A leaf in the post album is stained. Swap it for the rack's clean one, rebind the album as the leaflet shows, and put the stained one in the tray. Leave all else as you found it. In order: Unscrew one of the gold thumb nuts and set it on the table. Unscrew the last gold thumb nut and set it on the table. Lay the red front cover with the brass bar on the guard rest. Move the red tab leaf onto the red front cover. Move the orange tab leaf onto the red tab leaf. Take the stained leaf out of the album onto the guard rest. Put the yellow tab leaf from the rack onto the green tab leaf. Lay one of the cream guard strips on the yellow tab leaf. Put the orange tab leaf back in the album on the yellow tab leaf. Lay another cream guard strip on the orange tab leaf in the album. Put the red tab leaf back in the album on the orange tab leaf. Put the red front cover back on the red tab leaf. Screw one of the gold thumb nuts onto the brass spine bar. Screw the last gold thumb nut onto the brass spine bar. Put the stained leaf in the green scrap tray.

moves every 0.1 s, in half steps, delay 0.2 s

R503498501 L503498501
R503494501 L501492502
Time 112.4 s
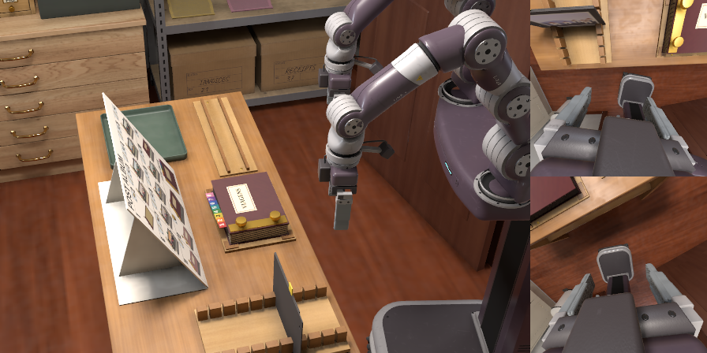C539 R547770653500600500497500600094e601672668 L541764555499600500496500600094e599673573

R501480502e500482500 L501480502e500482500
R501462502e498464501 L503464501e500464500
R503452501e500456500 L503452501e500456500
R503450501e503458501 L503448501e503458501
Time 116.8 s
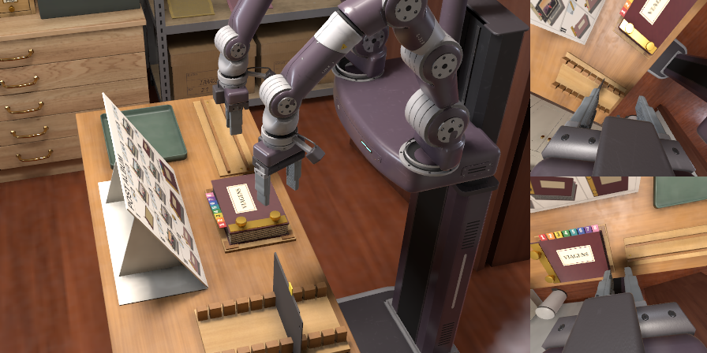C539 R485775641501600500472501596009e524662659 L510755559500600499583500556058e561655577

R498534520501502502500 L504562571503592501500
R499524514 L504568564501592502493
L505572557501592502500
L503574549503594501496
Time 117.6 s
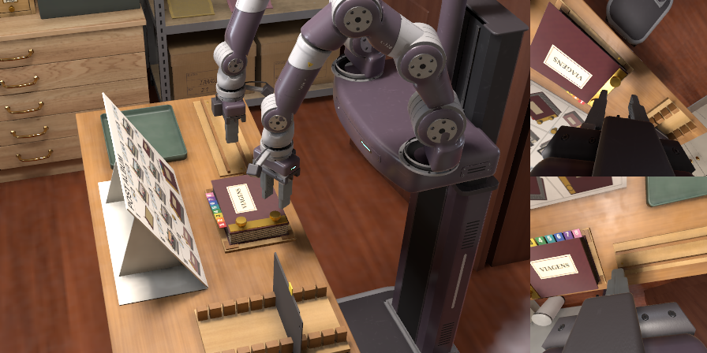C539 R484786647500600500474500597000e515669659 L510784586500600500566499425040e545665587

L501512506503552501500
L503502501500516500503
L503498501
hold
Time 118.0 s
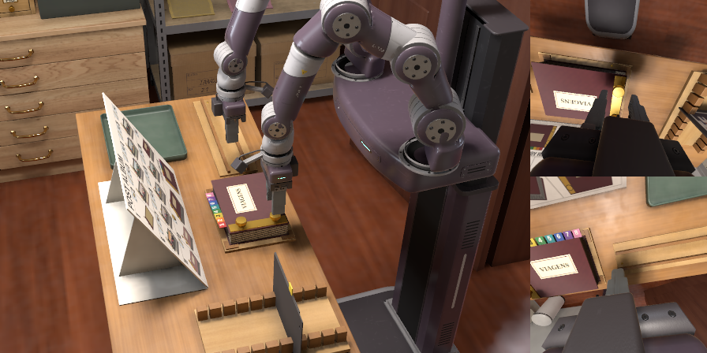C539 R484786647500600500474500597000e515669659 L510789588500600500522500402040e541670589

L503500501501500502495
hold
L502498499
hold
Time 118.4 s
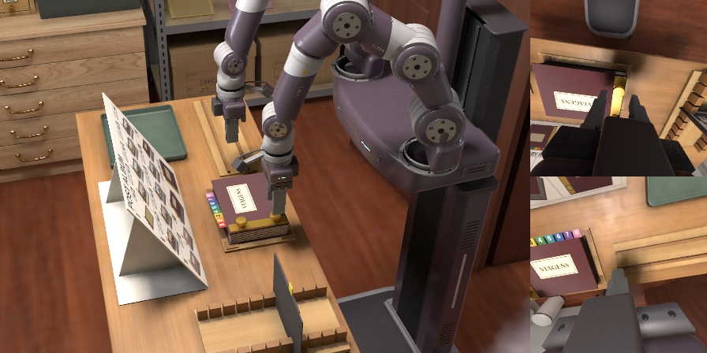C539 R484786647500600500474500597000e515669659 L510789589500600500522500402041e541670589

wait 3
L503498501
hold
hold
L502508499500498500503
L502520499
R502498499 L502528499500500500495
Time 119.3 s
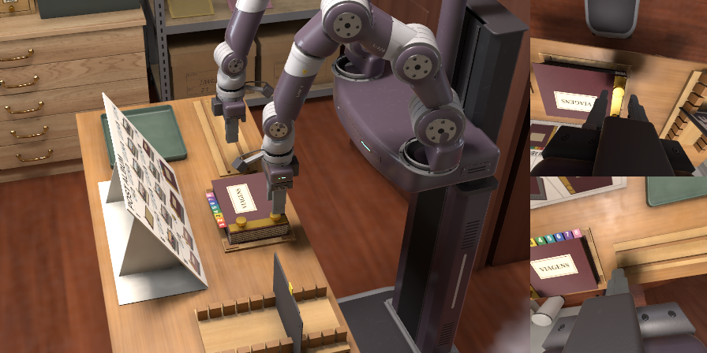C539 R484786647500600500474500597000e515669659 L510789588500600500522500402038e541669589

L502530499
L500526500498498501500
L503522501
L503512501
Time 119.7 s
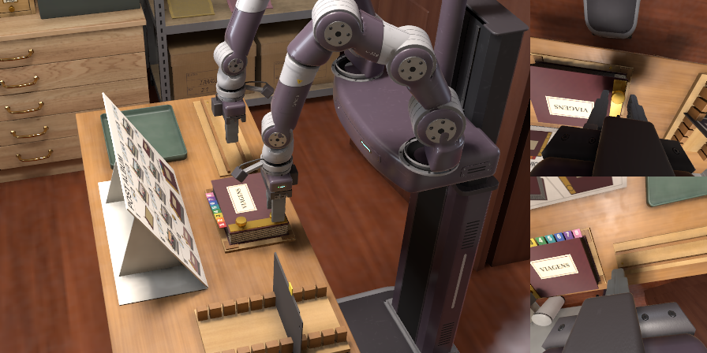C539 R484786647500600500474500597000e516669659 L510796588500600500523500403035e537674589

R503498501
hold
L502498499500500500492
hold
hold
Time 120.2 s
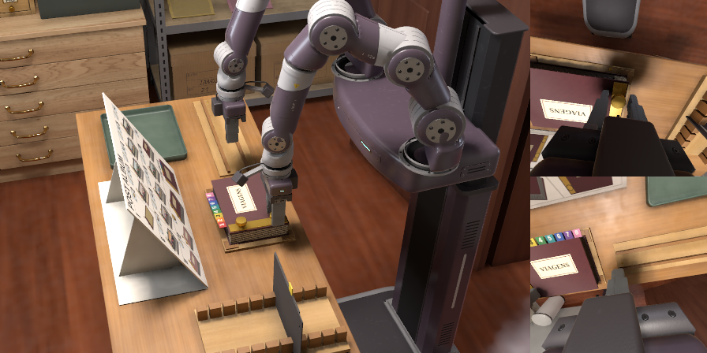C539 R484786647500600500474500597000e516669659 L510798588500600499523499403035e535676589

L503498501500500500492
hold
L503498501500500500492
hold
